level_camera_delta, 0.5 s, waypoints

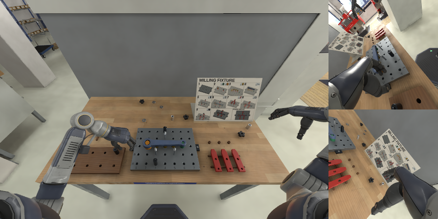R 538 437 318, 0 100 0, -43 0 90, 96, tips 15 -12 123, 21 106 124, 4 106 125, -13 107 122, -28 104 102. L -193 560 278, 2 100 -1, -100 2 -9, 34, tips 15 -22 124, 24 -72 126, 6 -71 125, -10 -40 66, -22 -39 59. Base. Head 0 46. Camera 1531, 0 72 70, 100 0 0

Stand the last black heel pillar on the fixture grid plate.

R499500500t500500500i500500500m500500500r500500500l500500500 L428510518501480503501t500500500i500500500m500501500r500500500l500500500 B500500500
